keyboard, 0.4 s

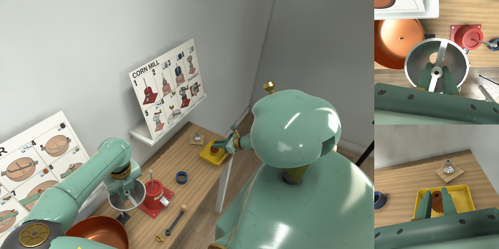R 158 864 828, -75 50 44, 50 0 86, 21. L -199 672 413, -1 100 0, 75 0 66, 22. Base. Camera 954, 0 66 75, 100 0 0

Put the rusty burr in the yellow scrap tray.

R> d1 f23 w1 x21 L> x22
